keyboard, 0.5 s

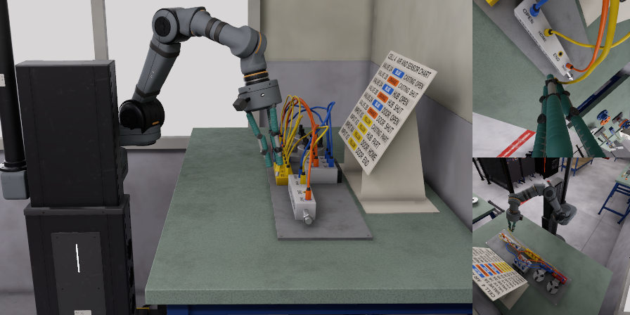R 96 443 1420, 23 96 -18, 97 -21 11, 18. Base. Camera 1444, 0 29 96, 100 1 0

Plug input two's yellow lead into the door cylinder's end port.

> d30 f11 w6 i8 e10 l14 x18
